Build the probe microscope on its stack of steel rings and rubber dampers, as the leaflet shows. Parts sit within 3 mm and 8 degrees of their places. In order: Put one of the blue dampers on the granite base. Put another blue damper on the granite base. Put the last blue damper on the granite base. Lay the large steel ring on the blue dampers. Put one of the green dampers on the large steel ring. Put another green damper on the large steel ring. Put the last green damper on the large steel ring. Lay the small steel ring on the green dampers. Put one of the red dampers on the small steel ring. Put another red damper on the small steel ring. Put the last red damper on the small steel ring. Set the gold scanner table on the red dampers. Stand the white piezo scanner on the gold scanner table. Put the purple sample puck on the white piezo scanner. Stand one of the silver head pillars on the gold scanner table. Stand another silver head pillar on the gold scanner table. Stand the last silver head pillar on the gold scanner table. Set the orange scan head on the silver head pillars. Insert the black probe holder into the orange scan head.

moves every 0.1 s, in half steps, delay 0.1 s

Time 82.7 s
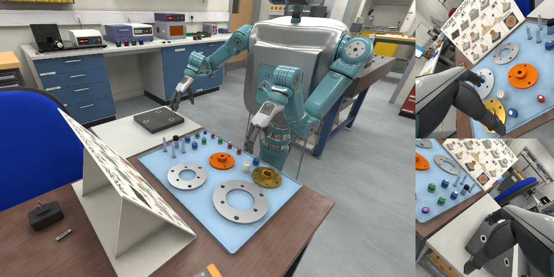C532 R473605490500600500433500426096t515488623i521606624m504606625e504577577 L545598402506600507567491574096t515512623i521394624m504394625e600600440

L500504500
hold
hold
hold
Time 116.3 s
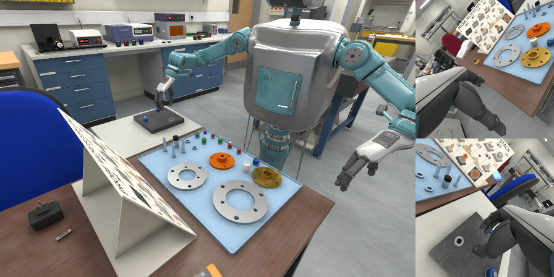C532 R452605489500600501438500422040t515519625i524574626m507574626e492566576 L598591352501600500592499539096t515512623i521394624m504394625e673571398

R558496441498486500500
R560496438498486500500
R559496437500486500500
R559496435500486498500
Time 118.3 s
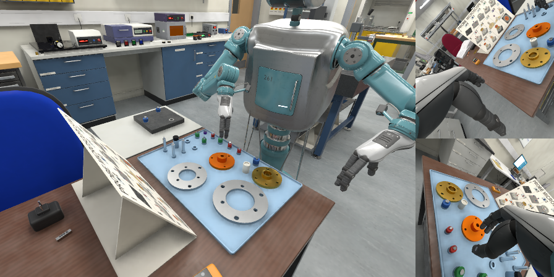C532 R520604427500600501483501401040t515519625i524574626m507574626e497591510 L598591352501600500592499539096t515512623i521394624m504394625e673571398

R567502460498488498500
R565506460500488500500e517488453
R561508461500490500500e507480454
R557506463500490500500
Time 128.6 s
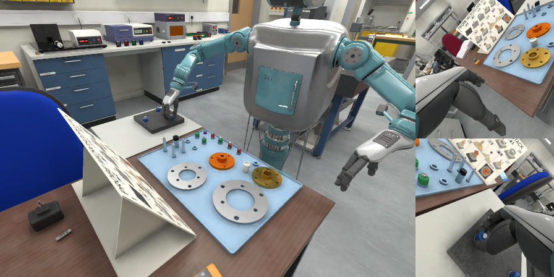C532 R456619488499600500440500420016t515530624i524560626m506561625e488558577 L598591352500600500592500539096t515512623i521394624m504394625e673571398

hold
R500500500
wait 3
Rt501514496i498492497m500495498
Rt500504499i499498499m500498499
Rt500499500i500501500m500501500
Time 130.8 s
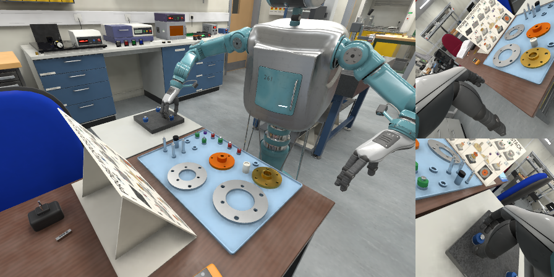C532 R457616488499600500440500420040t515519625i524574626m506574626e488555577 L598591352500600500592500539096t515512623i521394624m504394625e673571398

R518464475
R528472459t500499500i500502500m500502500
R533480449t500493500i500508500m500508500
R536484442500498498500t500491500i500509500m500509500
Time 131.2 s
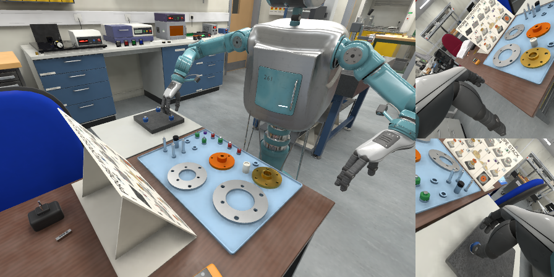C532 R460609483499600500440500420040t515519625i524574626m506574626e486556575 L598591352501600500592499539096t515512623i521394624m504394625e673571398

R539488439500492500500
R543488437500488500500
R543488435500486500500
R545490433500486500500
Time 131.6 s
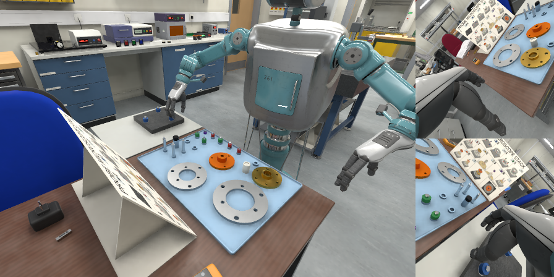C532 R468606470500600500443500418057t515511625i524583626m506583626e484569563 L598591352501600500592499539096t515512623i521394624m504394625e673571398

R548494432500486500500
R552496431500486500500
R552498431500486500500
R554498429500484498500
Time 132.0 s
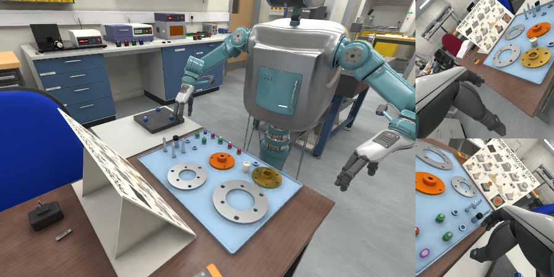C532 R478604456500600501452500412058t515510625i524583626m506583626e484578547 L598591352501600500592499539096t515512623i521394624m504394625e673571398

R556498429500484498500
R556496427498484500500
R556496427498486500500
R554496427500486500500
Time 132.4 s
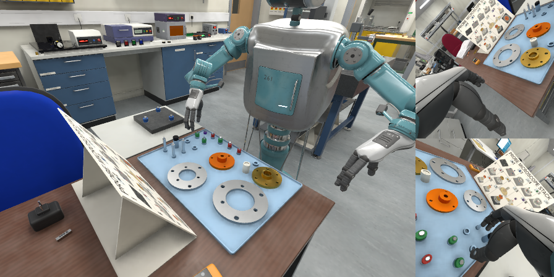C532 R490604441500600501462501407058t515510625i524583626m506583626e485583530 L598591352501600500592499539096t515512623i521394624m504394625e673571398

R554498427500484500500
R552498426498484500500
R551500424498484500500
R551502424500486498500
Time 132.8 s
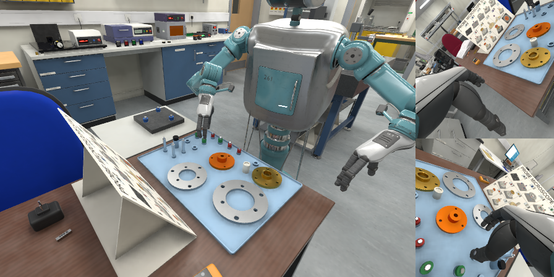C532 R501603426500600501473501404058t515510625i524583626m506583626e489585513 L598591352501600500592499539096t515512623i521394624m504394625e673571398

R550504426500486500500
R546504426498486500500
R542506429498484500500
R538510432498486498500
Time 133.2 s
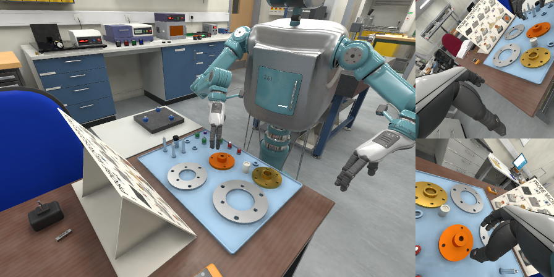C532 R511604410500600501483501401058t515510625i524583626m506583626e495583497 L598591352501600500592499539096t515512623i521394624m504394625e673571398

R538512432498486500500
R536514432498488500500
R535516434500488500500
R531518439500490500500
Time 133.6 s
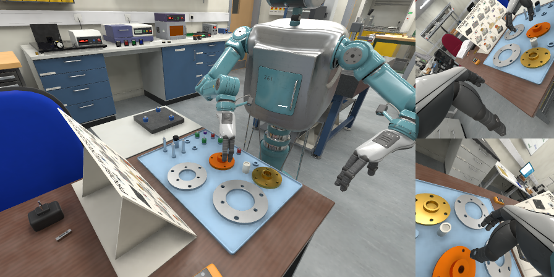C532 R519606395500600501493501400058t515510625i524583626m506583626e502580486 L598591352501600500592499539096t515512623i521394624m504394625e673571398

R528522443498492500500e524474460
R525526450e515470465
R518532461e510474472
R514540472e509482480
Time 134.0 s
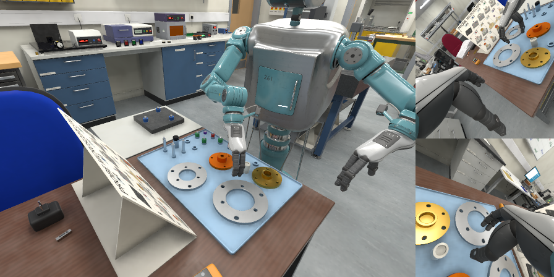C532 R525611383500600501499501400058t515510625i524583626m506583626e508574476 L598591352501600500592499539096t515512623i521394624m504394625e673571398

R508542487e503490491
R501538496e498496500
R498524500e496500503
hold
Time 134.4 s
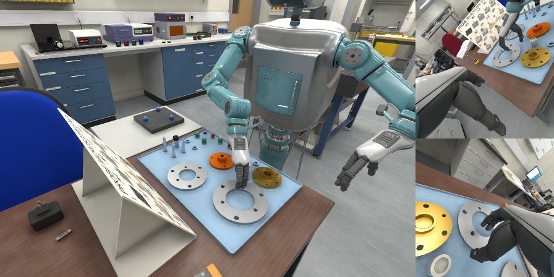C532 R527619379500600500499500400058t515510625i524583626m506583626e509572474 L598591352500600500592500539096t515512623i521394624m504394625e673571398

R500500500
hold
Rt500502500m500499500
R500504500t501504500i499500500
R500508500t501508499i499497499m500497499
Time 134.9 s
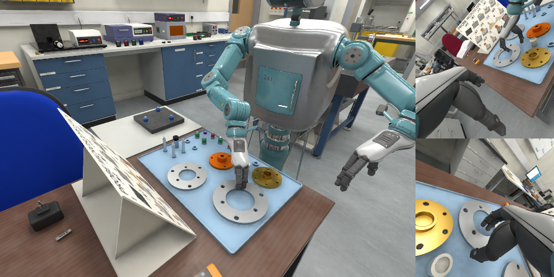C532 R527620379500600500499500400057t515511625i524583626m506583626e509572474 L598591352500600500592500539096t515512623i521394624m504394625e673571398

R500512498t500502500i500499500m500499500e498494498
R500512498t500499500i500499500m500499500e495492497
R498512498e496494499
R500510500i500499500e498496498
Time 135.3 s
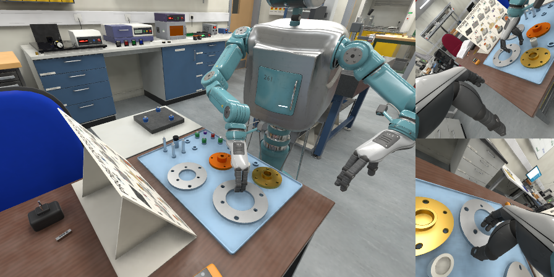C532 R527622379500600500499500400053t515514624i524582626m506582625e508571473 L598592352501600500592499539096t515512623i521394624m504394625e673571398

R500506500e496494499
R500504500e494492499
R500504500e494492499
Re496492499
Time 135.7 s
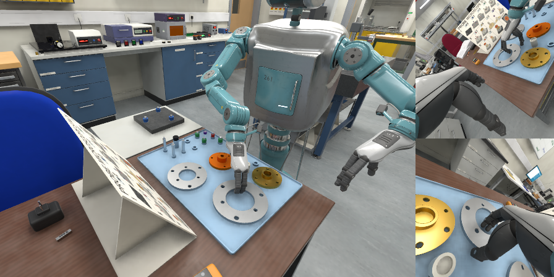C532 R527624379500600500499500400053t515513624i524581626m506581625e508570473 L598592352501600500592499539096t515512623i521394624m504394625e673571398

R500504500
R500504500e498490498
R500506500e495488497
R500504500e495490497
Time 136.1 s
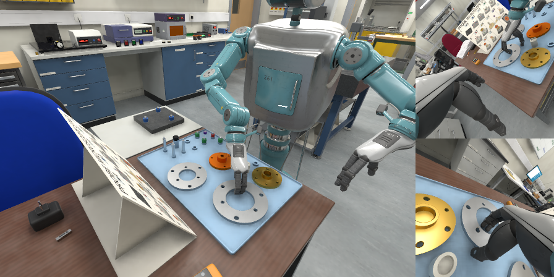C532 R527625379500600500499500400053t515513624i524581626m506581625e507568473 L598591352500600500592500539096t515512623i521394624m504394625e673571398

Re496494499
R500506502
R500500500
hold
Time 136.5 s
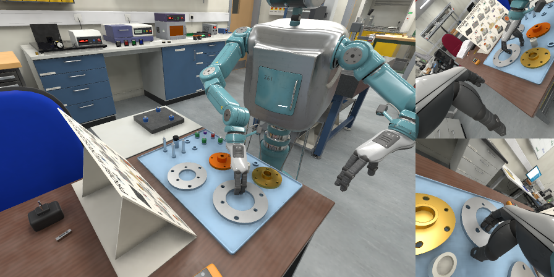C532 R527625379500600500499500400053t515513624i524581626m506581625e506567472 L598591352500600500592500539096t515512623i521394624m504394625e673571398

Rm500499500
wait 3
Rt500505500i500495500m500495500
hold
Ri500495500m500495500
Rt500504500i500494500m500495500
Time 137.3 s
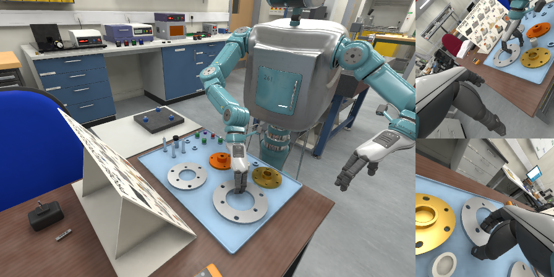C532 R527625379500600500499500400045t515517624i524577626m506577625e506567472 L598591352500600500592500539096t515512623i521394624m504394625e673571398

Rt500504500i500494500m500495500
Rt500504500i500494500m500495500
Rt500500499i500499500m500499500
Rt501510498i499495498m500495498
Rt501521495i499490497m500491496
Rt502528493i499486497m500487496
Ri499487497
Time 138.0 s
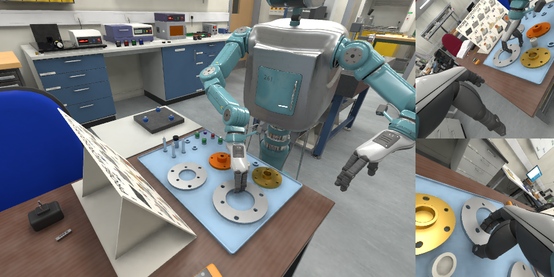C532 R527625379500600500499500400037t515521624i524572625m507573625e506567472 L598591352500600500592499539096t515512623i521394624m504394625e673571398

Ri499486497m499486496
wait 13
R500498502
R500494500e494490499
R502492500e493484497
R500490500
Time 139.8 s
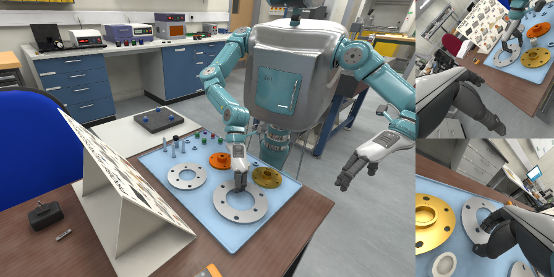C532 R527625379500600500499500400036t515521624i524572625m506572625e506566472 L598592352501600500592499539096t515512623i521394624m504394625e673571398

R500488500
R500486500
hold
R500490500t503526492
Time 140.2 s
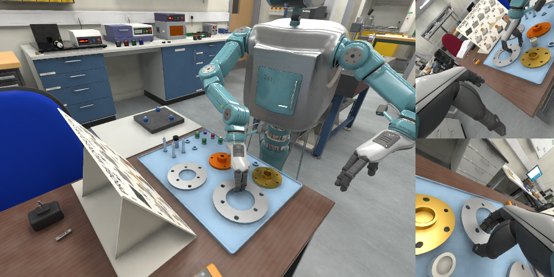C532 R527624379500600501499501400036t515521624i524572625m506573625e505564472 L598592352501600500592499539096t515512623i521394624m504394625e673571398

hold
hold
R500490500
hold
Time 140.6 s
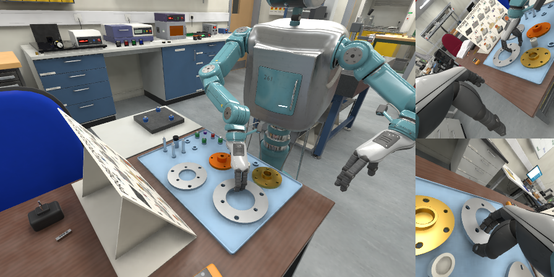C532 R527623379500600501499501400036t515521624i524572625m507573626e505564472 L598592352501600500592499539096t515512623i521394624m504394625e673571398

hold
Rt502523493i498488497m499487496
R500508502t500509498i499493499m500494499
R500500500t497483507i501507503m501506504
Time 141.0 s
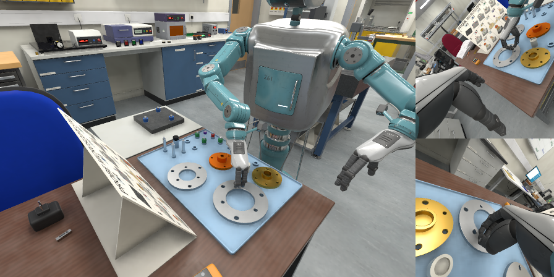C532 R527621379500600500499500400000t518546617i523558622m506559621e505564472 L598591352500600500592500539096t515512623i521394624m504394625e673571398

Rt498486507i502504503m501503504
Rt498490506i501502502m501502504
Rt499500502
Rt500504500i500496500m500496500
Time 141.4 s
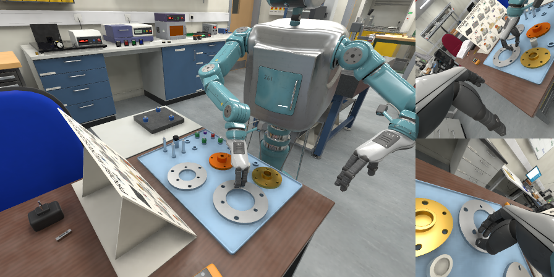C532 R527621379500600500499500400012t515534624i524562625m507561625e505564472 L598592352500600500592500539096t515512623i521394624m504394625e673571398

Rt500505500i500496500m500494500
Rt500505500i500496500
Ri500495500m500495500
Rt500504500i500495500m500495500
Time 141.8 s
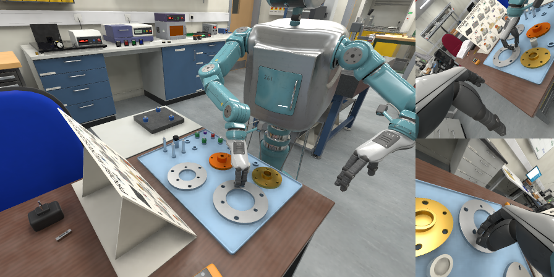C532 R527621379500600500499500400002t515539624i524557625m507555626e505564472 L598591352500600500592500539096t515512623i521394624m504394625e673571398

R500496500500498500500t500493500i500505500m500507500
R498490498500494500500t500487500i500512500m500514500
R496482499498490500500t500481500i500514500m499515499e490482500
R491476497498488500500t500480500i500514500m500518500e486478500
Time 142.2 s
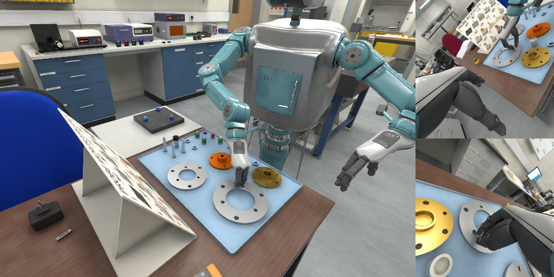C532 R527621379500600500501500400008t515536624i524559625m507559625e504563471 L598591352500600500592500539096t515512623i521394624m504394625e673571398

R490474498500486500500t500485500i500514500m500514500
R486480498502486500500i500511500
R481482497500486500500
R482486499500488500500
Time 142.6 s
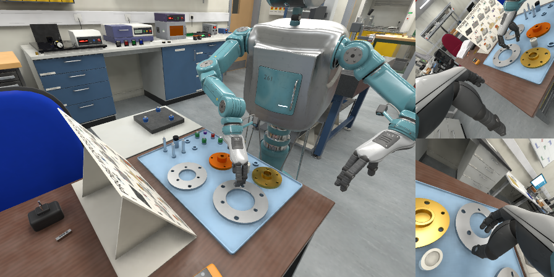C532 R525616378500600500510500401045t515517624i524576625m507577625e502559471 L598592352500600500592499539096t515512623i521394624m504394625e673571398

R486492498500490500500
R494496499
hold
hold
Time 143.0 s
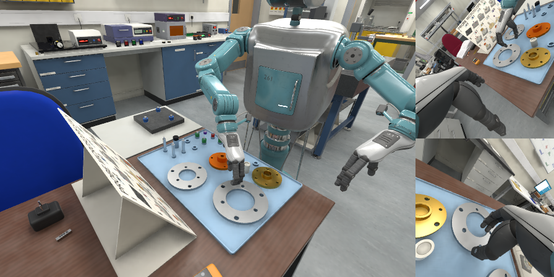C532 R522614378500600500517500401048t515515624i524578625m507578625e501558471 L598591352500600500592500539096t515512623i521394624m504394625e673571398

hold
Ri500501500
Rt500494501i498507501m499490495
Rt500485501i496514501m498477482
Rt500478500i495522500m499469464
Rt500480499i494520498m501475459
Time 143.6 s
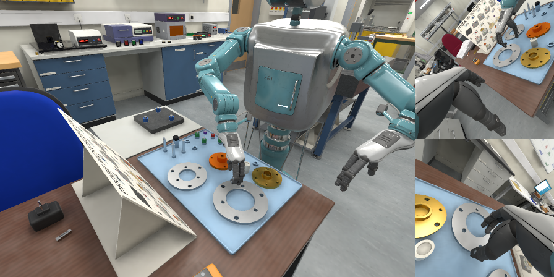C532 R522614378500600500517500401052t515509625i522585626m505568619e501558471 L598591352500600500592500539096t515512623i521394624m504394625e673571398

Rt500486497i495513497m501488468
hold
Rm500500493
hold
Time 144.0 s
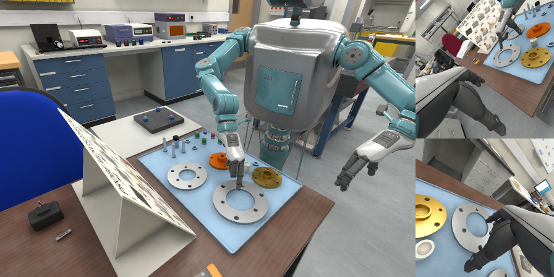C532 R522614378500600500517500401070t515489623i516605624m506544577e501558472 L598591352500600500592500539096t515512623i521394624m504394625e673571398

Rt501502501
Rt500512502i499494502
Rt500516501i499489502
Rt500514499i500488501
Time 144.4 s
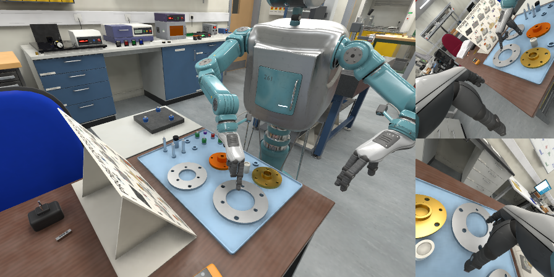C532 R522614378500600500517500401064t515494624i515603625m506544574e501558471 L598591352500600500592500539096t515512623i521394624m504394625e673571398

Rt500510494i500489498
Rt500509488i500491493
Rt501510484i500489485
Rt500507489i501489484
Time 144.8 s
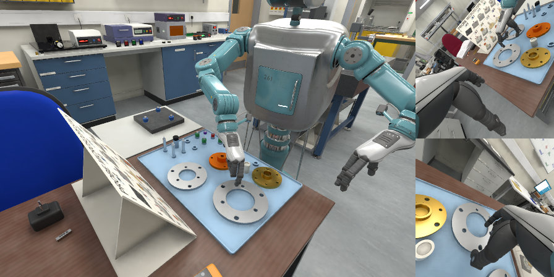C532 R522614378500600500517500401040t515510617i515586622m506544574e501558471 L598591352500600500592500539096t515512623i521394624m504394625e673571398

Rt500505492i501494490
Rt500503497i501497495
Rt500502500i500499501
Rt501507498i501493497m500500497
Rt500502499i500498499m500500499
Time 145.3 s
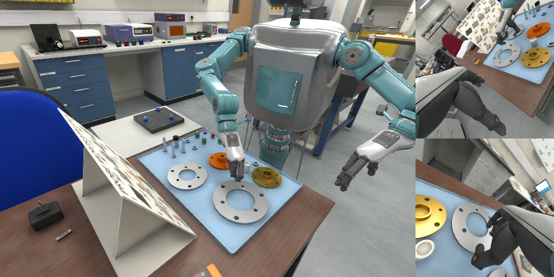C532 R522614378500600500517500401029t516517607i516577608m506544574e501558471 L598591352500600500592500539096t515512623i521394624m504394625e673571398

Rt501505498i501495497m500500498
Rt500497501i500503501m500500502
Rt500497501
hold
hold
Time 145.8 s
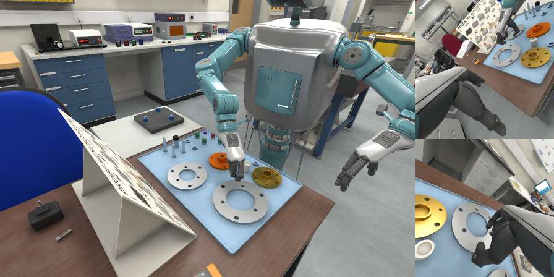C532 R522614378500600500517500401025t517519607i517575607m506544574e501558471 L598591352500600500592500539096t515512623i521394624m504394625e673571398

hold
Rt501498504i500504506m500500505
Rt501490513i501514515m499504523
Rt501479517i503524516m499527544
Rt499475512i504522510m500551545
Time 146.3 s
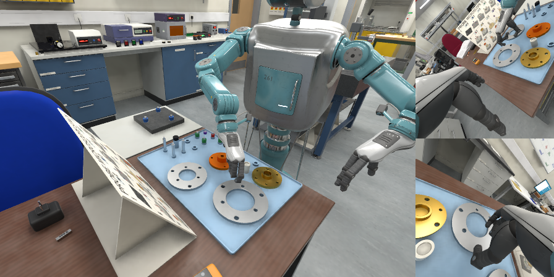C532 R522614378500600500517500401037t518512615i517586619m505544588e501558471 L598591352500600500592500539096t515512623i521394624m504394625e673571398

Rt500480504i506514502m501558527
Rt498489499i505503500m501535508
Ri503503499m501519499
hold
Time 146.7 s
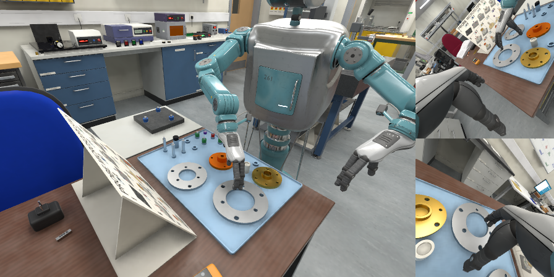C532 R522614378500600500517500401096t516489623i523603625m506600626e501558471 L598591352500600500592500539096t515512623i521394624m504394625e673571398

hold
Rm500502500
hold
Li501500500m501500500
Li502500500m502500500
hold
Li502500500
hold
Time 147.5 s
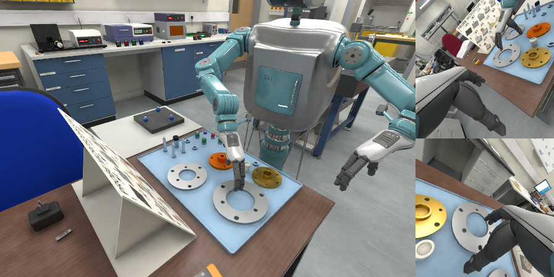C532 R522614378500600500517500401096t515488623i523606624m506607625e501558471 L598591352500600500592500539096t515512623i523395624m506394625e673571398

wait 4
R498500502 B500501500
R497500505 B500502500
R495500507 B501504500
R493500509 B501505500
R491502509 B501507500
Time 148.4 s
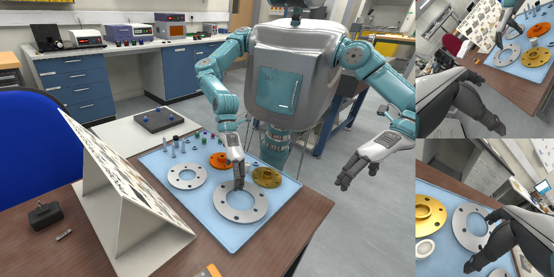C532 R522614378500600500517500401096t515488623i523606624m506607625e501558472 L598591351500600500592500539096t515512623i524395624m506394625e674571397

R490500514 B501508500
R488500516 B502509500
R488500516 B502510500
R485502518 B502511500
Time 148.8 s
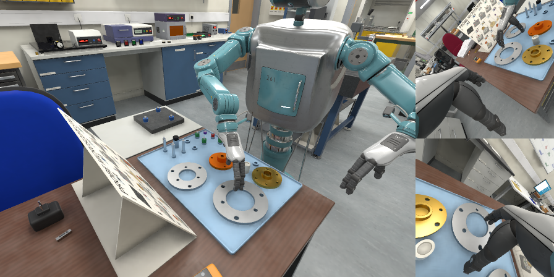C532 R522614378500600500517500401096t515488623i523606624m506607625e500559471 L600591348500600500592500539096t515512623i524395624m506394625e676571394

R485500520 B502512500
R483500523 B503513500
R483500523 B503514500
R482500525 B503515500
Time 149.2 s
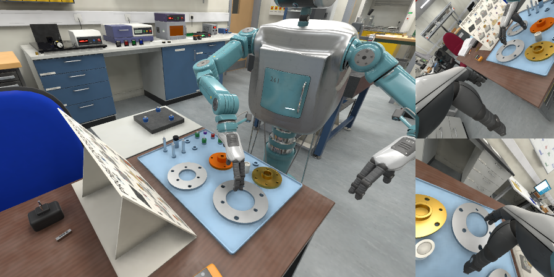C532 R522614378500600500517500401096t515488623i523606624m506606625e499560471 L603591344500600500592500539096t515512623i524395624m506394625e679571390

R480500525 B502515500
R480500525 B502516500
R480500527e476494526 B503516500
R480500527 B503516500
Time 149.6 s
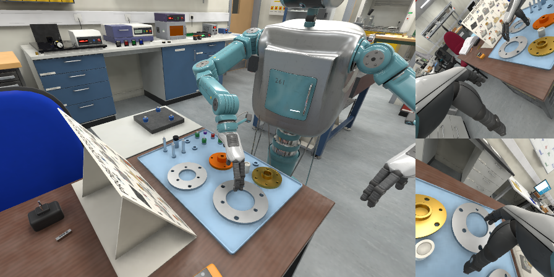C532 R522614378500600500517500401096t515488623i523606624m506606625e498560471 L608591339500600500592500539096t515512623i524395624m506394625e683571385

R478500528 B503516500
R480500529 B503516500
R480500527 B503516500
R480500525 B503516500
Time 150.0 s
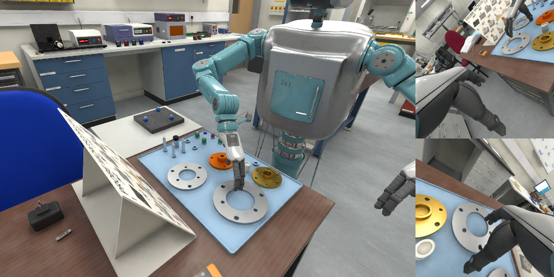C532 R522614378500600500517500401096t515488623i523606624m506606625e498560471 L612591333500600500592500539096t515512623i524395624m506394625e688571379

R480500525 B503516500
R482500525 B503515500
R483500523 B503514500
R481500523 B502513500
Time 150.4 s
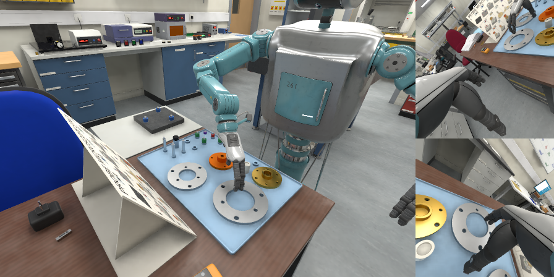C532 R522614378500600500517500401096t515488623i523606624m506606625e499560471 L616591327500600500592500539096t515512623i524395624m506394625e692571373

R483502521 B502512500
R487500520 B502512500
R487500518 B502511500
R488500516 B502509500
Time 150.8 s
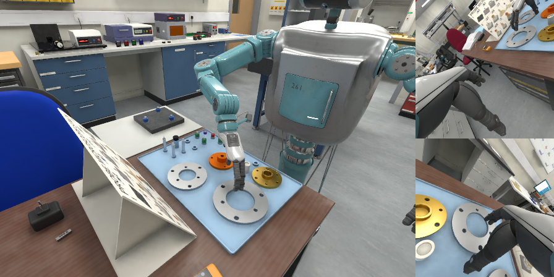C532 R522614378500600500517500401096t515488623i523606624m506606625e500560471 L620591323500600500592500539096t515512623i524395624m506394625e695571369

R488500514 B502508500
R490500512 B501507500
R493500509 B501506500
R495500509 B501504500
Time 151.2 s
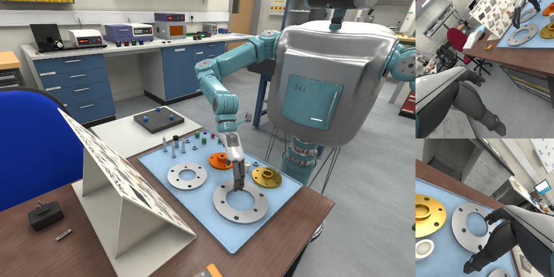C532 R522614378500600500517500401096t515488623i523606624m506606625e501560472 L622592320500600500592499539096t515512623i524395624m506394625e698571366

B500503500
R498500502
hold
hold
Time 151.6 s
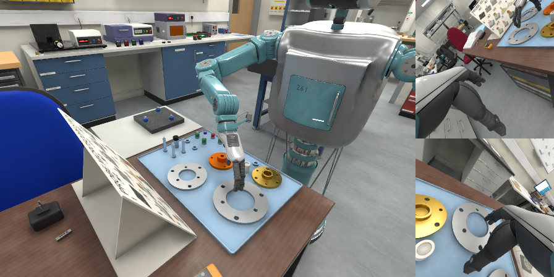C532 R523614378500600500517500401096t515488623i523606624m506606625e501560472 L623592319500600500592500539096t515512623i524395624m506394625e699571365

hold
hold
hold
hold
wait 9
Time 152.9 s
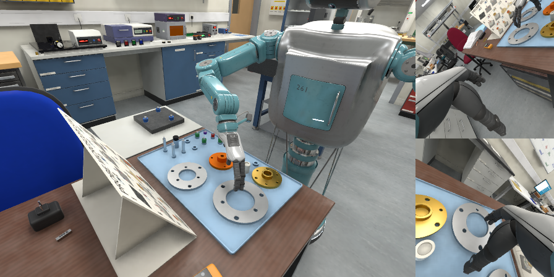C532 R523614378500600500517500401096t515488623i523606624m506606625e501559472 L623591319500600500592500539096t515512623i524395624m506394625e699571365

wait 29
R498500500500496500500t500506501i500495501m500498500 L488502502500506500500t500499500i500504501m500502500
R498500498500494500500t500513501i500488501m500492500 L474504504500512500500t500493501i500510501m500507500
R495500497500492500500t500517501i500484501m500487500 L465506507500514500500t500489501i500514501m500512500
R495500497500490500500t500515500i500486500m500487500 L461506510500516500500t500485501i500512500m500512500
